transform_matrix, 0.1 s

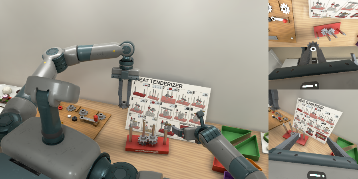R 608 -274 227, 65 53 -55, 63 -78 0, 128. L 587 55 261, -31 -13 -94, 40 -92 -1, 25. Base. Camera -460 -565 1169, 73 39 -57, 49 -87 2
right matrix: 0.423 0.629 0.652 0.608 0.344 -0.778 0.526 -0.274 0.838 0.002 -0.545 0.227; gripper: 0.128
left matrix: 0.861 0.400 -0.314 0.587 0.378 -0.917 -0.132 0.055 -0.340 -0.005 -0.940 0.261; gripper: 0.025
base: 0.000 0.000 0.000

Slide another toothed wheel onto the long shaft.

right matrix: 0.422 0.629 0.652 0.608 0.344 -0.777 0.527 -0.273 0.839 0.002 -0.545 0.228
left matrix: 0.863 0.401 -0.309 0.598 0.377 -0.916 -0.135 0.004 -0.337 0.000 -0.941 0.262; gripper: 0.000
